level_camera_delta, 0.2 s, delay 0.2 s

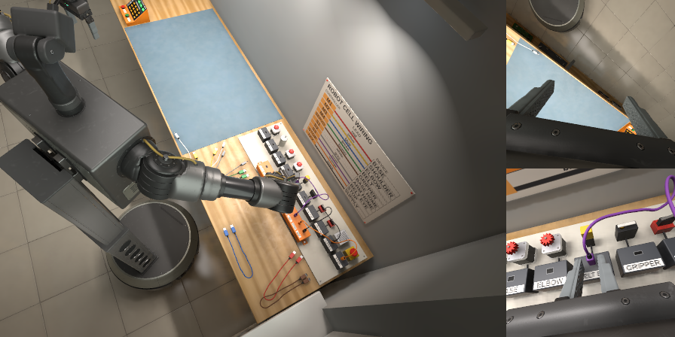R 348 1282 579, 66 67 34, 46 0 -89, 23. L -546 847 982, 0 100 0, -81 0 59, 110. Base. Camera 1360, 10 89 44, 99 -11 0

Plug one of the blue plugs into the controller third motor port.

R424422461502502501517 L500500500 B500500500
